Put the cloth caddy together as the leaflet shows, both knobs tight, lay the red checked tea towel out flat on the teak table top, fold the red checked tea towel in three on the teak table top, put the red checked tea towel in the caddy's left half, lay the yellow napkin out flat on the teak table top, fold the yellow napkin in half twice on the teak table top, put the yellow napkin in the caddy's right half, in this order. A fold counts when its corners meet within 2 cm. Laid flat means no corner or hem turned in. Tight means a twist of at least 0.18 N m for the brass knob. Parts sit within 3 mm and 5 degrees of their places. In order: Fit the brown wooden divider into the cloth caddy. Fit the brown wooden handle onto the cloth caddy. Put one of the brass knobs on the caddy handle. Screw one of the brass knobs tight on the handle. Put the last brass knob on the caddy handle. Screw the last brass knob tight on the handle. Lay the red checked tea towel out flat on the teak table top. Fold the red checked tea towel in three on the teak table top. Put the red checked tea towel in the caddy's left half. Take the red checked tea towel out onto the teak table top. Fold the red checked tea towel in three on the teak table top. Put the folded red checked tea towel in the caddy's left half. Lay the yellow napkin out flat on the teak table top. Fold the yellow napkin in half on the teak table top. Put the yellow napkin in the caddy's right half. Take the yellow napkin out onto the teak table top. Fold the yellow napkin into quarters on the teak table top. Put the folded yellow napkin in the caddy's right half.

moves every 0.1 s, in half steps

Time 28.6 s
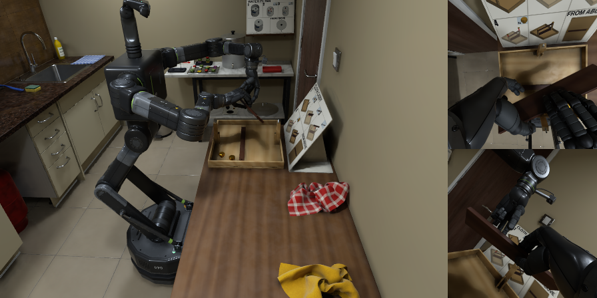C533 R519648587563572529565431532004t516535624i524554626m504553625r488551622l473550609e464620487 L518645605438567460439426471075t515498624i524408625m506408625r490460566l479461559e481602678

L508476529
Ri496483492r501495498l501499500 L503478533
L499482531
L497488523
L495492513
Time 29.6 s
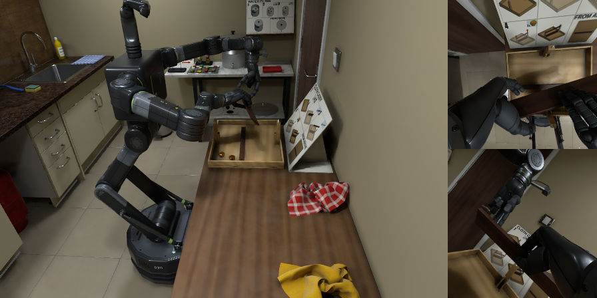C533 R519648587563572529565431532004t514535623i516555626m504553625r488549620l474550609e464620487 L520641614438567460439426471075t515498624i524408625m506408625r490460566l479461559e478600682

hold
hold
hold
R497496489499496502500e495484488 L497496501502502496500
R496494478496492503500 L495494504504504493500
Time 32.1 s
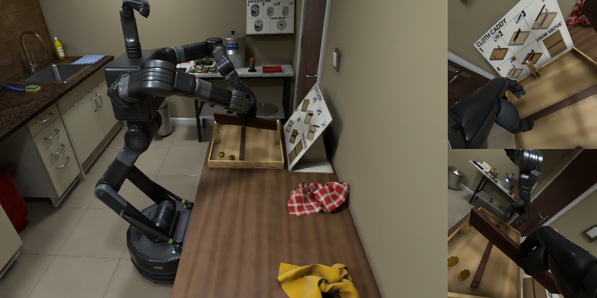C533 R514647547513595527524470592004t514535623i520555625m504554625r488551621l473550609e446573474 L516658599488599498401488500057t515489625i523417625m507417625r490460566l479461560e481603678

R500496482489474508500t503527488i500482492m500496498e519508515 L491554452502504492500t500497500m500502500
R499498484489474508500e521516511 L490558454502504492500t500493499i500504499m500504499r500500498l500500498
R501498485488476510500e523518512 L489560460502506492500t500499500i500501500m500501500r500501500l500500499
R500496487486476509500e526516516 L490560468502506492500t500495500i500503500m500503500r500500499
R500496491486476509500 L491564477501504494500t500502500i500501500m500501500r500500501l500500501
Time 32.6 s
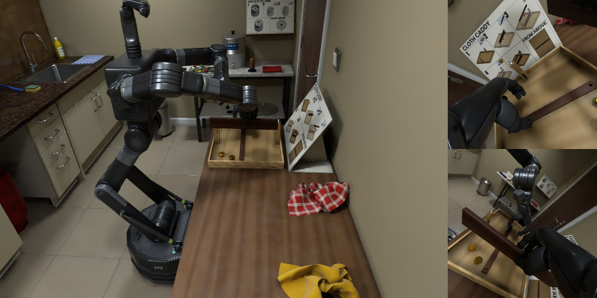C533 R514648542501598519505481598004t517534624i527553625m504553625r488552621l473551609e451576477 L515673588495600501400495505049t515484624i523420625m507420625r490460565l479461559e485611668

R501496494487476507500i493483492m501497499e527520521 L492564485501504494500t499500500i500502500m500502500
R502496496489476508500e528524519 L495560493t500501500e501534485
R501498498490478506500e527526517 L497554496m499500500
R502496501493484505500t500528488l502499499 L499538497t501495500i500502500m500502500r500500499l500500499
R499498502494488503500e518514514 L497532501t500499500i500501500m500501500r500500501l501500500
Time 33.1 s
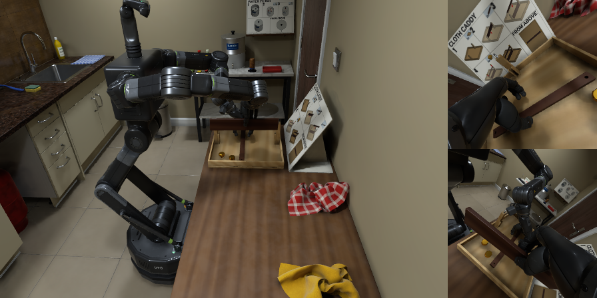C533 R514648541492599509487490599005t517535624i524554625m504554625r488552621l473550609e457580482 L514687586498600502400497506046t515483624i523422625m506422625r490460566l479461559e485619664

R499496502496494503500 L497516501r500500501
R496496503 Lr500500501l500500501
hold
Lt500501500
hold
hold
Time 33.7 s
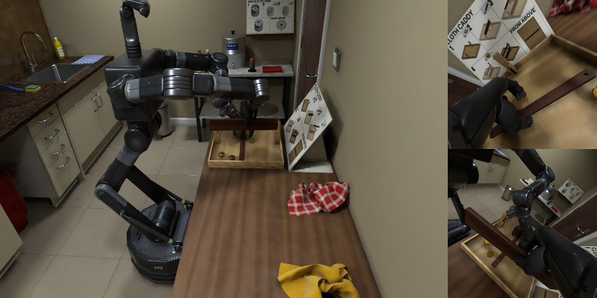C533 R514647541491599507485491598004t517535624i524554625m504554625r488552621l474550609e458581483 L514690585498600501400498506046t515484624i523423625m506423625r490460567l478461560e485621663

hold
R498498504 L500498504
hold
hold
Rt500528488i496481491l499500500
hold
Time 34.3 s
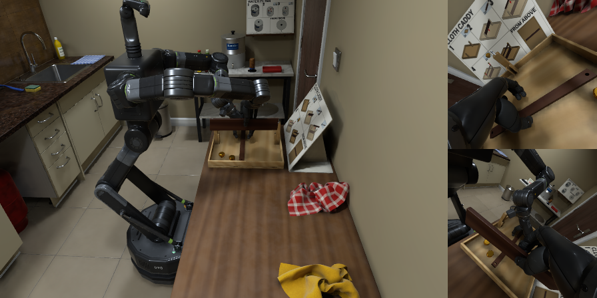C533 R514648541491599507485491598004t516535624i522555625m504554625r488552621l474551609e458581483 L514690586498600501400498506046t515484624i523423625m506423625r490460567l478461560e485621664

hold
L497500501
Ri498482492l501499500 L497504501t500498500
L498510499t500499500
L498514499
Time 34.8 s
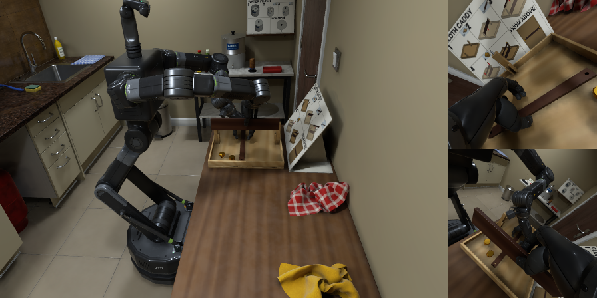C533 R514648541491599507485491598004t514536623i517556626m504554625r488551621l474550609e458581483 L514691586498600501400498506045t515483624i523423625m506423625r490460567l478461560e485621664

Rt502526488i502483493m500496498l499500500 L498516499i500501500m500501500
L497516501i501500500m500500501
L497516501t500495500i500502500m500502500r500500499l500500499
Ri501481492 L497514501t500499500i500500501m500501500l501500500
L498512499i500501500
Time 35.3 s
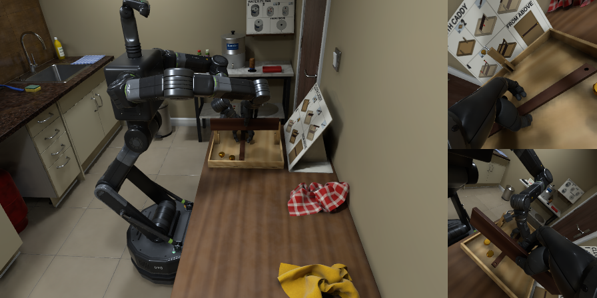C533 R514648541491599507485491598004t515536623i522556626m504554625r488551621l473550609e458581483 L514696586498600502400497506042t515481624i524424626m506424625r490460566l479461559e484624663

L500508500
Ri496480490
L499500502
hold
L497498501499500502500
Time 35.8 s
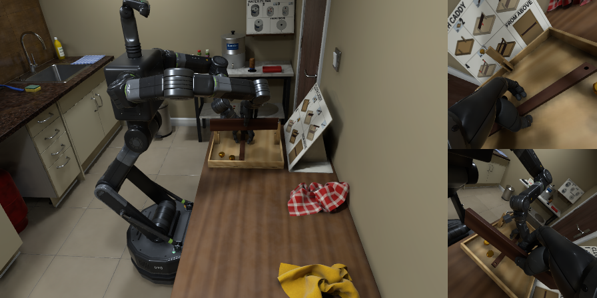C533 R514648541491599507485491598004t516535624i523554625m504554625r488552621l473551609e458581483 L514697585498600501400497506042t515482624i524425625m506424625r490460566l479461560e484625662

hold
hold
Ri496481491l501499499
hold
L499500502
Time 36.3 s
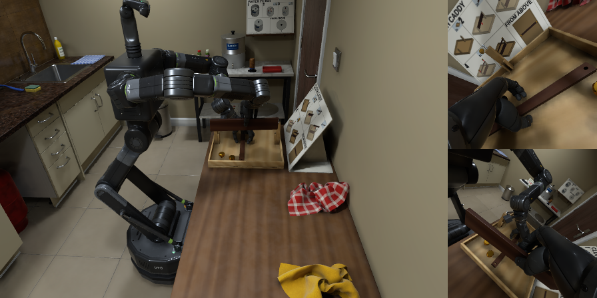C533 R514648541491599507485491598004t516535624i523554625m504554625r488552621l473551609e458581483 L514697585497600501400497506042t515482624i524425625m506424625r490460566l479461560e484625663

hold
L497502501
hold
L497500501
L499500502
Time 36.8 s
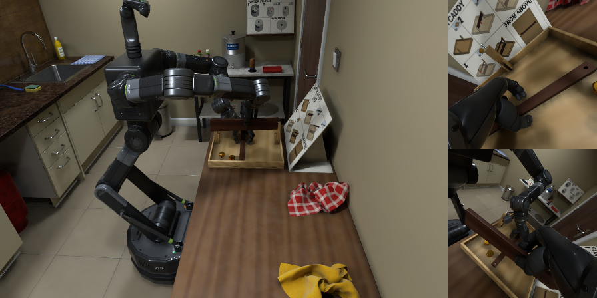C533 R514648541491599507485491598004t516535624i523554625m504554625r488552621l473551609e458581483 L514697585497600501400497506042t515482624i524425625m506424625r490460566l479461560e484625663

L499502502499500497500
hold
L497502501
hold
L497502501
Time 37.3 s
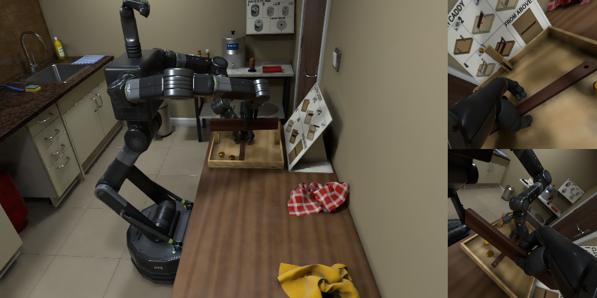C533 R514648541491599507485491598004t516535624i523554625m504554625r488552621l473551609e458581483 L514698585498600501400498506042t515482624i524425625m506424625r490460566l479461560e484626663

L499502502500502500500
L499498502500500500500
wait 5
Lm500501500
Lt500498500i500501500
Lt500493499i499503500m500503499r500500499l500500499
Lt501486497i499507499m500506498r500500497l500500497
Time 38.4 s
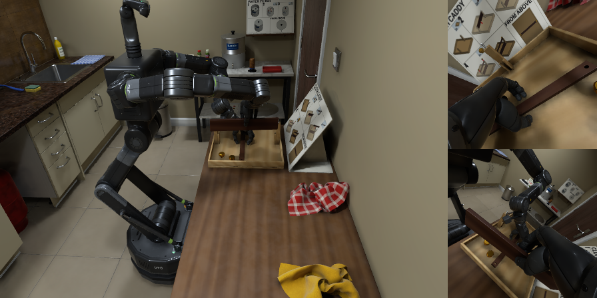C533 R514648541491599507485491598004t516535624i523554625m504554625r488552621l473551609e458581483 L514698585498600501400498506040t515480624i524426625m506426625r490460566l479461559e484626663

Lt501482496i499509498m500509497
Lt501488498i500507499m500507499r500500497l501500497
Lt499508502i501497501m500497502r500500503l500500502
Lt499506502i500498501m500497502r500500503
L497498501t500499500i500501500m500500501r500499501l500500501
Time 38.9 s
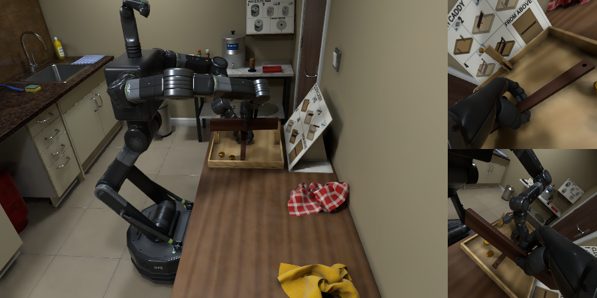C533 R514648541491599507485491598004t516535624i523554625m504554625r488552621l473551609e458581483 L515698585498600501400498506029t515473624i524430625m506429625r490460565l479461558e484626663

Lt501486497i499507499m500507498r500500497l500500498
Lt502479494i499511498m500511497r500500497
Lt500504501i500498500m500499500r500500502l500500502
Lt500499500i500502500m500502500r500500502l500500502
Lt501492498i500505499m499505499r500499499l500499499
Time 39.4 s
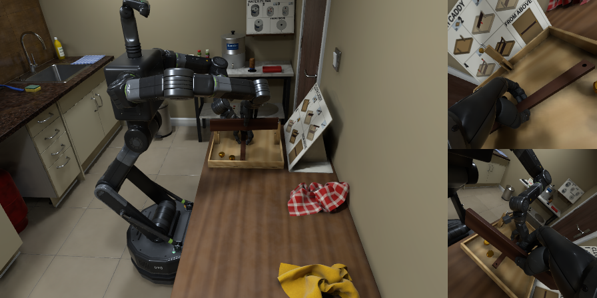C533 R514648541491599507485491598004t516535624i523554625m504554625r488552621l473551609e458581483 L514698585498600501400498506023t515469623i523432625m506432625r490460565l479461559e484626663

Lt501489497r500500497l501500497
Rr501495498l501499500 Lt502482494i499509498m500508497l501499497
Lt502482494m500508497r500500497l501499498
Lt502478492i499511497m500511496l500500498
Lt502477491i499512496r500500497l500500498
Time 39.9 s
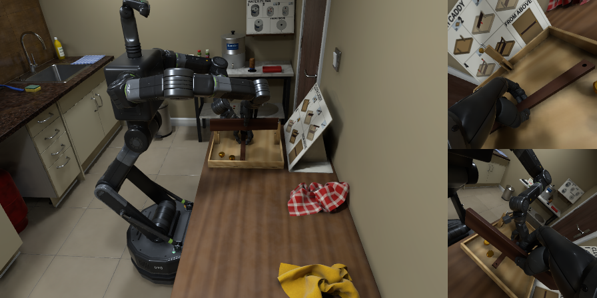C533 R514648541491599507485491598004t516535624i523554625m504554625r488551621l473551609e458581483 L514698585498600501400498506019t516467623i524434625m506434625r490460560l479460554e484626663

Lt502475490i498514496m499514495r500500497l500500498
Ll500499498
Lr500499498l500499498
hold
hold
L499488502t503474490m500513495r499499499l500499499
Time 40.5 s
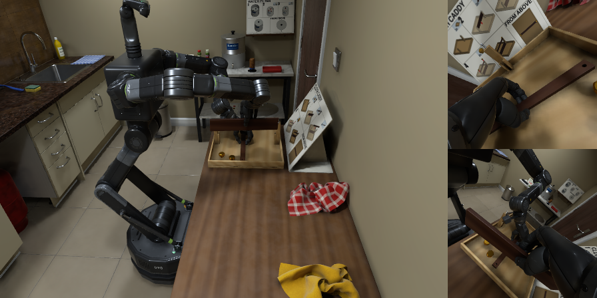C533 R514648541491599508485491598004t516535624i523554625m504554625r488551621l473551609e458581483 L514698585498600501400498506018t515467623i523434625m506434625r491459557l478459551e484626663

L499476502
L500462504
L501454507500502500500r500498499
L503452515500508500500
L509456525500514500500
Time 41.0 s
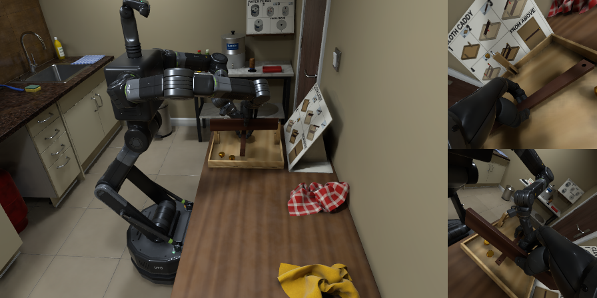C533 R514648541491599508485491598004t516535624i523554625m504554625r488551621l473551609e458581483 L515689587498600501400498510018t515467623i523434625m506434625r490457556l478458551e484622666

L517460541499516502500
L525464551499516502500
L529468560500518500500
L530474563500518500500
L527478561500518500500
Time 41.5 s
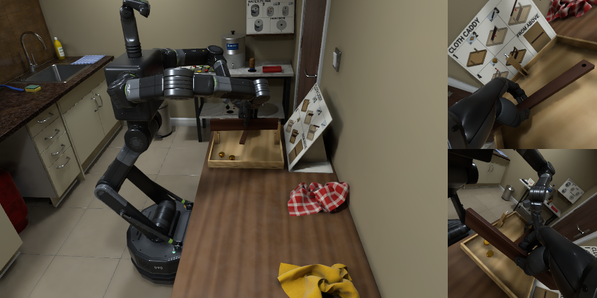C533 R514648541491599507485491598004t516535624i523554625m504554625r488551621l473551609e458581483 L522681601497600501403497524018t515467623i523434625m506434625r490457556l478458551e479615680

L525482556500520500500e473476551
R497498510 L521484551498524499500
R496498521500502500500 L519488550500528500500
R496498534499504497500 L518488548500528500500
R496500543499506497500 L519490546500528500500
